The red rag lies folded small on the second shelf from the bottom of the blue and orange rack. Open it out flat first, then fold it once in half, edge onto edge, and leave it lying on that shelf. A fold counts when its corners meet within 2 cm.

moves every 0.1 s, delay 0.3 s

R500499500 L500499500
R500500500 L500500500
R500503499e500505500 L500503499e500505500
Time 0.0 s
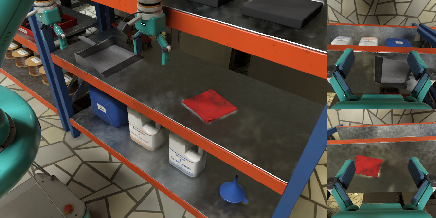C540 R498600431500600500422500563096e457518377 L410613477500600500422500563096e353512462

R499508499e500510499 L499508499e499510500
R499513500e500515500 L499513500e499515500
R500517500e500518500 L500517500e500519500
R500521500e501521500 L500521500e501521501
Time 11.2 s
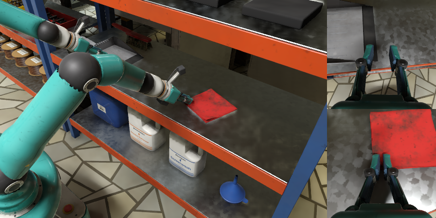C540 R529661461567561542553500415006e461585385 L442634502557562554569500427030e345568455

hold
hold
hold
hold
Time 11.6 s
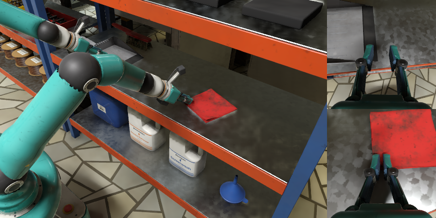C540 R529661461567561542553500415006e461585385 L442634502557562554569500427030e345568455

hold
hold
hold
hold
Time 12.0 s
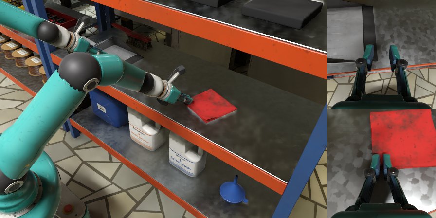C540 R529661461567561542553500415006e461585385 L442634502557562554569500427030e345568455

hold
hold
hold
hold
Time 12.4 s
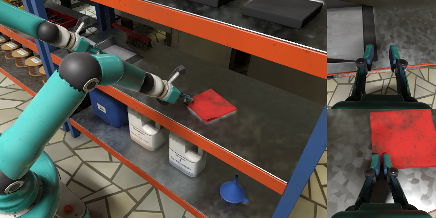C540 R529661461567561542553500415006e461585385 L442634502557562554569500427030e345568455

hold
hold
hold
hold
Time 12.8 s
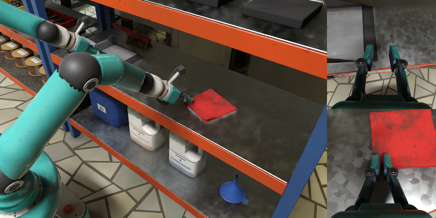C540 R529661461567561542553500415006e461585385 L442634502557562554569500427030e345568455

hold
hold
hold
hold
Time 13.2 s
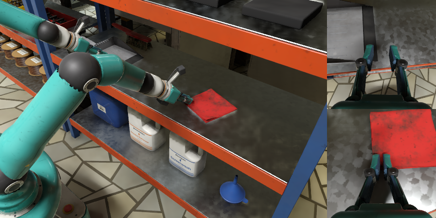C540 R529661461567561542553500415006e461585385 L442634502557562554569500427030e345568455

hold
hold
R500499500500500500500
hold
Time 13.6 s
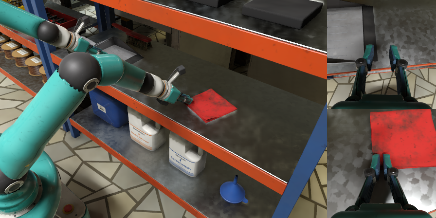C540 R529661461567561542553500415006e461585385 L442634502557562554569500427030e345568455

R500500500500500500495
hold
R500499500
hold
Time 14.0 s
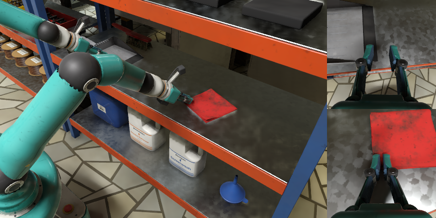C540 R529661461567561542553500415005e461585385 L442634502557562554569500427030e345568455

hold
hold
R500499499500500500510
R500499499500500500508
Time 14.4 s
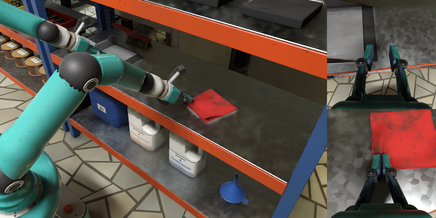C540 R529661461567561542553500415002e461585385 L442634502557562554569500427030e345568455

hold
hold
hold
hold
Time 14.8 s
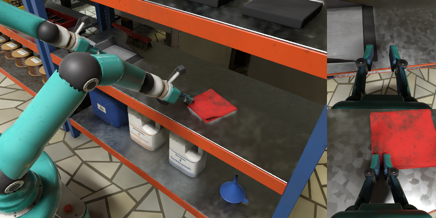C540 R529661461567561542553500415010e461585385 L442634502557562554569500427030e345568455

R500498500500500500495
R500499500500500500495
hold
R499499500
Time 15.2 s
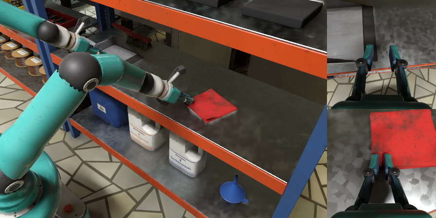C540 R529661461567561542553500415008e461585385 L442634502557562554569500427030e345568455

hold
hold
hold
hold
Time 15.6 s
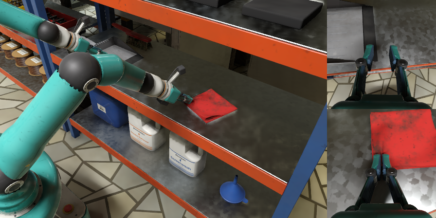C540 R529661461567561542553500415002e461585385 L442634502557562554569500427030e345568455

hold
hold
hold
hold
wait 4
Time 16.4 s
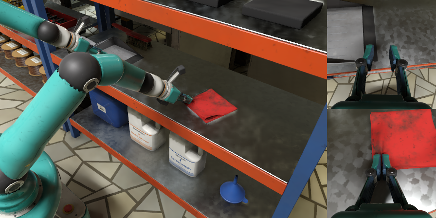C540 R529661461567561542553500415002e461585385 L442634502557562554569500427030e345568455

hold
hold
hold
hold
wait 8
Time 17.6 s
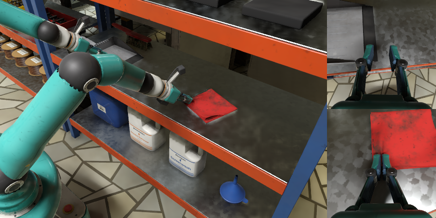C540 R529661461567561542553500415002e461585385 L442634502557562554569500427030e345568455

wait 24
R492496506
R484493512
R477492519500499500500
R473493522500498500500
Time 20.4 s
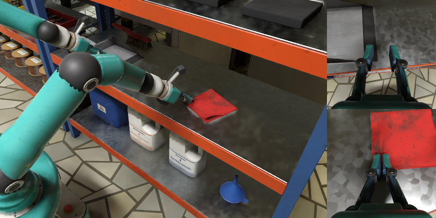C540 R528661462567561542553500415002e460584385 L442634502557562554569500427030e345568455

R468495526500496500500
R465497529500495500500
R464498530500494500500
R464498530500495499500
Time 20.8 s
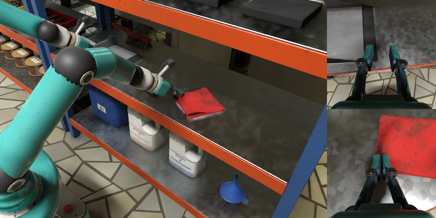C540 R518658470566561543555500416002e457583388 L442634502557562554569500427030e345568455

R464499530500495499500
R465498529500494500500
R470492526501494500500
R480484520501496500500 L502499499500501500500
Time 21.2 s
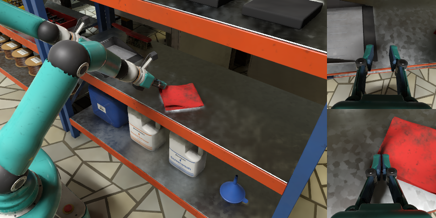C540 R500658484563561549562500421002e450583397 L442634502557562554569500427030e345568455

R499477506 L514504496500503500500
R518471493501500500500 L528509493500505500500
R531472485501503499500 L535511491500507500500
R536476483501505498500 L535510491500507500500
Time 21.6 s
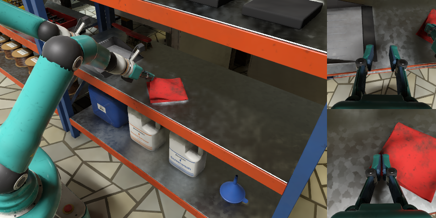C540 R492654492560560553566500425002e447582401 L443634502558562554568500427030e345568455

R539484481501506498500 L534510491500507500500
R541491480501505499500 L535510491500507500500
R541499481501503499500 L535510492500507499500
R538506483 L535510491500508499500
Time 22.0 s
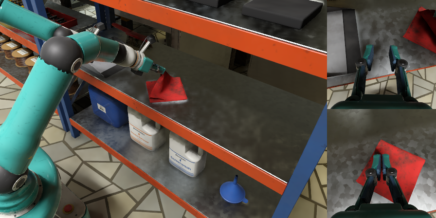C540 R505644486564559550562500422002e448580395 L458640498562562548561500421030e356572457

R523506489 L534510491500508499500
L532509492500507499500
L519504495
R499498500500501500500 L507500498
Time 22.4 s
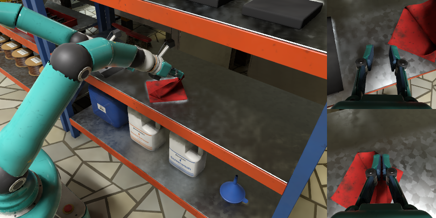C540 R523645479566558548559500419002e455583391 L475646494568562539550500414030e371580458

hold
hold
L499498500
L500500500500501500485
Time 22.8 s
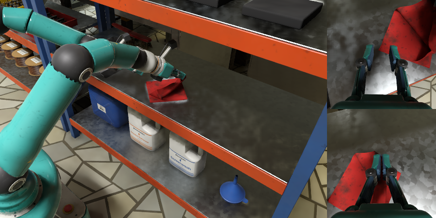C540 R523645479566558548559500419002e455583391 L480647493569562537548500412030e375583458

L508508498500506501500
L516518497500511502500
L519522498500511501500
L518521500500509500500
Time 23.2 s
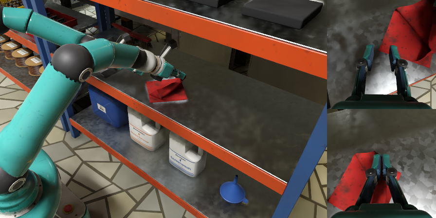C540 R523645479566558548558500419002e455583391 L482649493570562535544500410023e376584459

L512517501
L506514501500502500500
L502510500
L500507500
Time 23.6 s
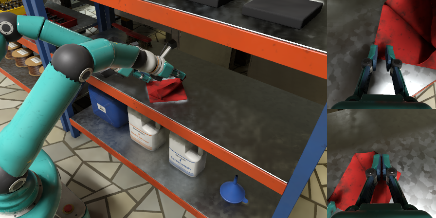C540 R523645479566558548558500419002e455583391 L489659493573563525533500405015e383592462

L499504500
hold
hold
L499504500499500501492
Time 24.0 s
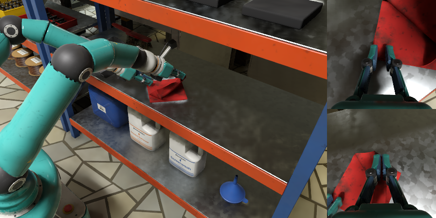C540 R523645478566558548558500419002e455583391 L490661493574562525532500405015e384593463

L499504500499500501492
L499504500500499501493
hold
L499504499500500501495
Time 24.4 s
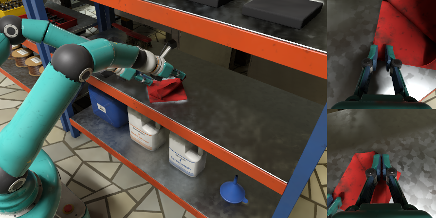C540 R523645478566558548558500419002e455583391 L490661493574562525532500405012e384593463

hold
hold
hold
hold
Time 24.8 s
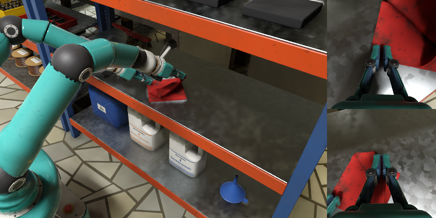C540 R523645479566558548558500419002e455583391 L490661493574562525532500405004e384594463

hold
hold
hold
L498495499
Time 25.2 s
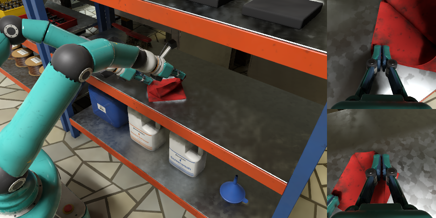C540 R523645479566558548558500419002e455583391 L490661493574562525532500405001e384594463

L497486499
L497479499500500500500
L498479499
L499486500500500499500
hold
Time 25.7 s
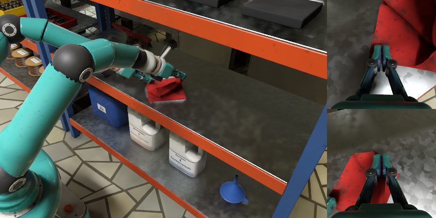C540 R523645479566558548558500419002e455583391 L489657493574563525532500405001e382591462

L499498500
hold
hold
R489493493508506506500 L487490498500497500500
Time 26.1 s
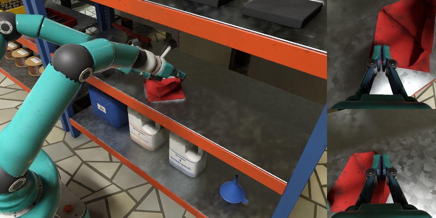C540 R523645479566558548558500419002e455583391 L489654493574562525532500405001e381590462

R479487486517512512500 L473481496501493499500
R473481482521514514500 L466474495501491498500
R473484482521515515500 L466476495501491498500
R472485482521515516500 L466477495501490499500
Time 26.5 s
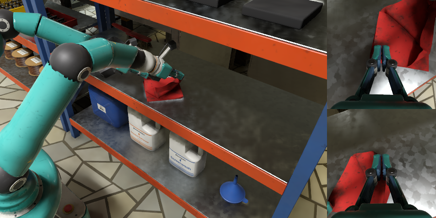C540 R518642476565557549550515415002e453579387 L483650492573561529537500407001e376585460

R471483481522516516500 L465476494500490499500
R471483481522516516500 L465476494500491499500
R471484481521516516500 L465477495501492499500
R470484481521516516500 L465478494501492500500
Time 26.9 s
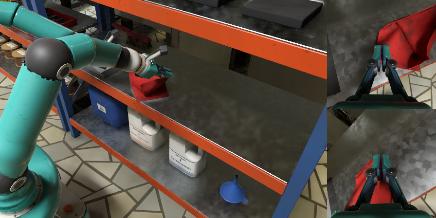C540 R506635467564556553523551417002e446572376 L468640490570559540549500413001e363574456

R470484480521517516500 L465479492500492500500
R469484480520517517500 L464479491500493500500
R467485480520517517500 L464480490500494500500
R467484479520517517500 L464481489500495500500
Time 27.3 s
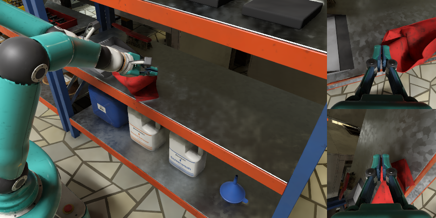C540 R494629459564554555489577437002e439567364 L453630487566557548559500419001e349567451

R467484479520517517500 L464481489500495501500
R467484479520517517500 L464481489499495501500
R468485480519516517500 L465482489499496501500
R478490486513511512500 L476488492
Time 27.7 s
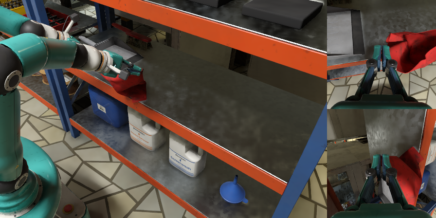C540 R480622449564554555456584469002e432565351 L437622482563557553565500424001e334564446

L491495497500499501500
hold
hold
R499498500 L499499499
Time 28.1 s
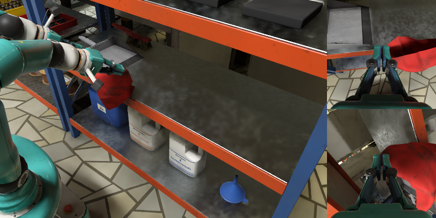C540 R470618443564554555439579493002e429565343 L427617479561557555568500426001e323563443

hold
hold
hold
hold
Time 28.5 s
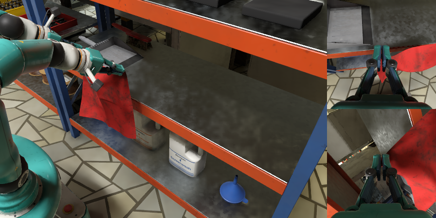C540 R470619444563554555439579492002e429565343 L427617479560558555568500426001e324563443

hold
hold
hold
hold
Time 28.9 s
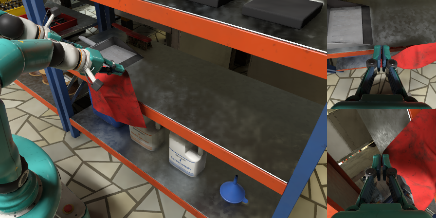C540 R470618444563554555439579492002e429565343 L427617479560558555568500426001e324563443

hold
hold
hold
hold
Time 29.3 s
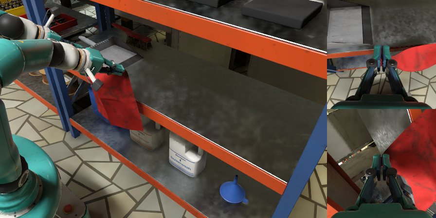C540 R470618444563554555439579492002e429565343 L427617479560558555568500426001e324563443

hold
hold
hold
hold
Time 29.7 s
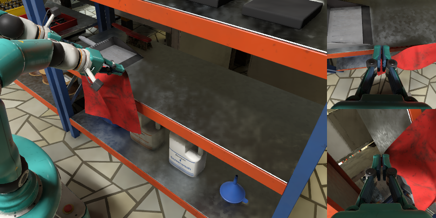C540 R470619444563554555439579492002e429565343 L427617479560558555568500426001e324563443

hold
hold
hold
hold
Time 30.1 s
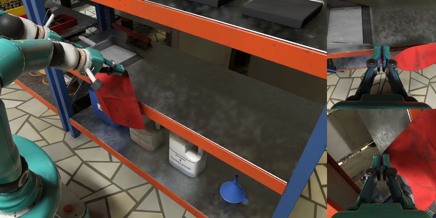C540 R470618444563554555439579492002e429565343 L427617479560558555568500426001e324563443

hold
hold
hold
hold
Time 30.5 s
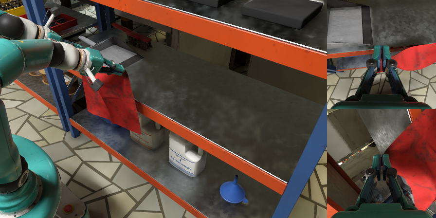C540 R470618444563554555439579492002e429565343 L427617479560558555568500426001e324563443

hold
hold
hold
hold
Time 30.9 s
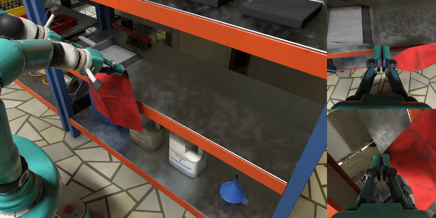C540 R470619444563554555439579492002e429565343 L427617479560558555568500426001e324563443

hold
hold
hold
hold
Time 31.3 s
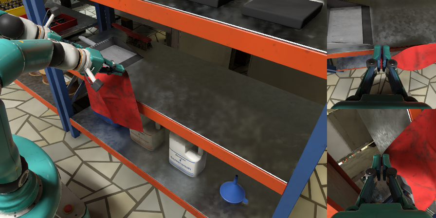C540 R470618444563554555439579492002e429565343 L427617479560558555568500426001e324563443

hold
hold
hold
hold
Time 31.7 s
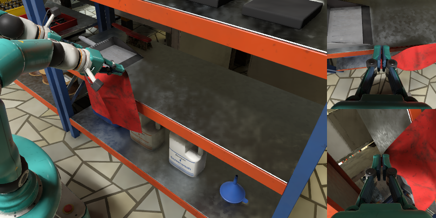C540 R470618444563554555439579492002e429565343 L427617479560558555568500426001e324563443

R510514510501499499500 L509515511501498498500
R519530520501498499500 L518531522502497497500
R523539526501498499500 L522540528503497498500
R522537525502498498500 L520537527503497497500
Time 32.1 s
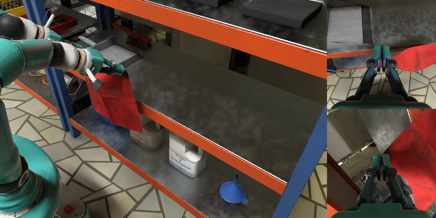C540 R472620445564553556440580493002e430565346 L429619481560556557569500427001e326563444

R523534525502498498500 L522534527502497497500
R525531528501498499500 L525531530502498498500
R527525532501499499500 L527526533502498498500
R529520534501499499500 L528521535
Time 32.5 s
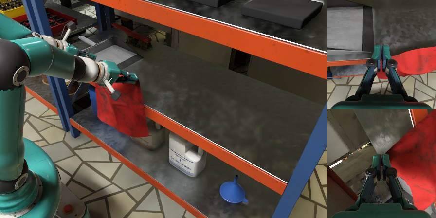C540 R480635455563552558441581492002e435565359 L437635492560553560571500430001e339565449

R530516536 L530518536
R531512537 L531515537
R531509537 L531512538
R532507537 L532509538
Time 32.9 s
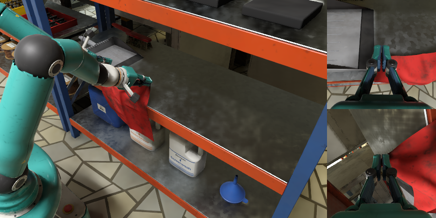C540 R494647471562551560442581492002e446573381 L450647508559551563573500431001e359575461

R532504538 L532505538
R532501539 L533502539
R532498539 L533499540
R532497538 L533498539501500499500
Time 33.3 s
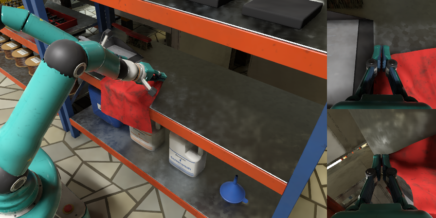C540 R508651488562551560442581492002e453583395 L464652525559551563573500431001e371586468

R530497536 L531498537
R527497533 L528497534
R522497526 L523497527
R516497519 L517496520
